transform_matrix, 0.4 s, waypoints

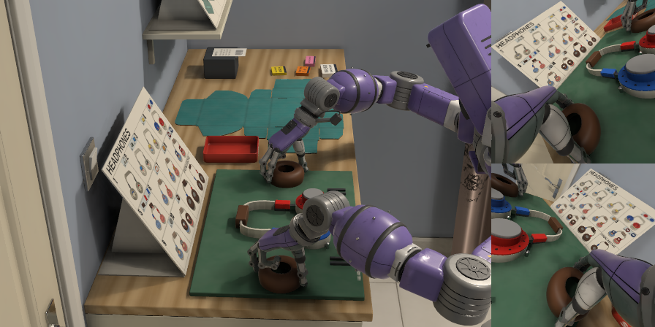R 587 -207 33, 2 1 -100, 88 47 2, 93, tips 15 -9 124, 24 100 126, 6 98 125, -10 40 66. L 587 215 33, 2 -1 -100, -90 45 -2, 92, tips 15 7 124, 24 -101 125, 7 -98 125, -10 -41 66. Base. Camera 537 1467 988, 8 -87 -48, -100 -8 -3
right matrix: -0.467 0.884 0.016 0.587 0.884 0.467 0.010 -0.207 0.001 0.019 -1.000 0.033; gripper: 0.093; thumb: 0.015 -0.009 0.124; index: 0.024 0.100 0.126; middle: 0.006 0.098 0.125; ring: -0.010 0.040 0.066
left matrix: -0.445 -0.895 0.019 0.587 -0.895 0.445 -0.009 0.215 -0.001 -0.021 -1.000 0.033; gripper: 0.092; thumb: 0.015 0.007 0.124; index: 0.024 -0.101 0.125; middle: 0.007 -0.098 0.125; ring: -0.010 -0.041 0.066
base: 0.000 0.000 0.000

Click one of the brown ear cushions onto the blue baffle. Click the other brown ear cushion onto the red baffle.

right matrix: -0.466 0.884 0.017 0.587 0.885 0.466 0.010 -0.207 0.001 0.020 -1.000 0.033; gripper: 0.074; thumb: 0.015 0.010 0.127; index: 0.023 0.090 0.127; middle: 0.007 0.090 0.125; ring: -0.010 0.040 0.060
left gripper: 0.073; thumb: 0.015 -0.015 0.126; index: 0.023 -0.091 0.128; middle: 0.006 -0.089 0.125; ring: -0.010 -0.041 0.061
